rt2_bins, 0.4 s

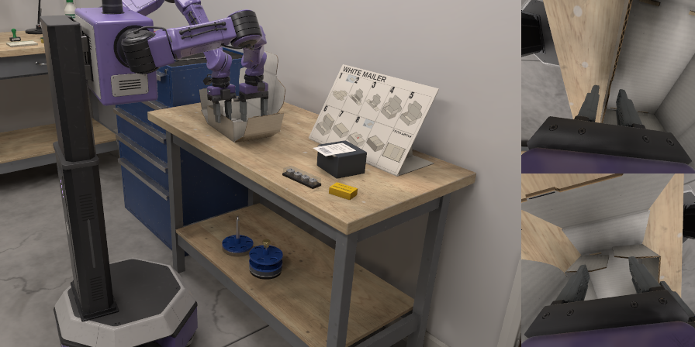R 514 -47 89, 2 1 -100, -100 -2 -2, 72. L 427 33 67, 2 -10 -99, 100 3 2, 33. Base. Camera -316 -1701 670, 42 81 -40, 89 -45 2

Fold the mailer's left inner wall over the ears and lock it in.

0 128 128 128 128 128 128 60 129 128 128 128 130 128 82 128 128 128
